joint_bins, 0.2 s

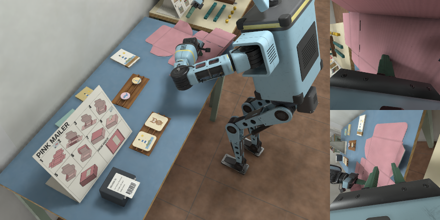R joints 110 36 -96 64 -44 54 -21, 652 -151 905, 13 74 -66, 53 -61 -58, 36. L joints 87 39 -83 109 -98 50 -117, 436 30 815, 0 -64 -77, 0 77 -64, 0. Torso joints 408. Base. Camera -253 1346 2041, 38 -52 -77, -81 -59 0

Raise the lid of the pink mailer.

135 124 118 123 124 131 155 90 128 128 128 128 128 128 128 0 128 128 128 128
